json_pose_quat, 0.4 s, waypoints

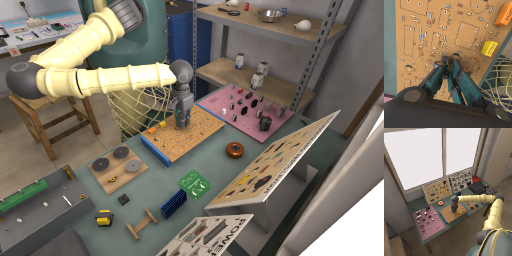R 448 -543 53, 0 0 -100, -84 55 0, 12. Base. Camera 644 -1177 629, -18 71 -68, 97 24 0
{"arm": {"position": [0.448, -0.543, 0.053], "rotation": [0.001, -0.475, 0.880, 0.000], "gripper": 0.012}, "base": [0.000, 0.000, 0.000]}

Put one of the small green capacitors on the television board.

{"arm": {"position": [0.448, -0.543, 0.051], "rotation": [0.000, -0.475, 0.880, 0.001], "gripper": 0.027}}
